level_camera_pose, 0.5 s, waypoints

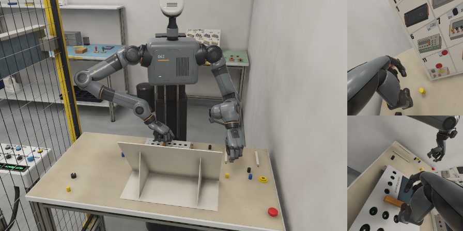R -54 795 1245, 6 100 -1, 93 -6 -35, 14, tips 17 25 108, 26 67 109, 6 43 75, -13 40 66. L 260 751 1040, 0 100 0, -17 0 99, 17, tips 17 -23 108, 26 -70 110, 6 -44 75, -13 -40 67. Camera 863, 0 45 89, 100 0 0
R487699561506600499593494465014t500500500i500500500m500500500r500500500 L565688510500600500483500599017t500500500i500500500m500500500r500500500

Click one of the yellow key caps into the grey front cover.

Ri500499500 L565688510500600500483500599096t500535515i503467515m500443549
